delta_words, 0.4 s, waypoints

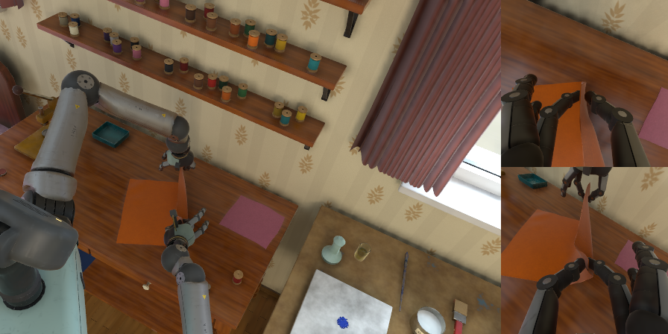R -57 1100 765, -1 51 86, 94 -29 18, 0, tips 0 -6 145, 23 78 145, 0 6 149, -23 78 145. L -82 1113 1024, 5 92 38, 99 0 -14, 0, tips 0 9 146, 23 -78 145, 0 -9 148, -23 -77 145. Camera 2016, 11 72 69, 99 -15 0

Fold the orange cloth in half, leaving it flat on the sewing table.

R right 66 down 48 away 7 tipnear 4 cw 3t500512495i500500500m500479489r500500500 L right 65 down 48 away 3 tipnear 2 close 1t500485493i500500499m500522489r500499500
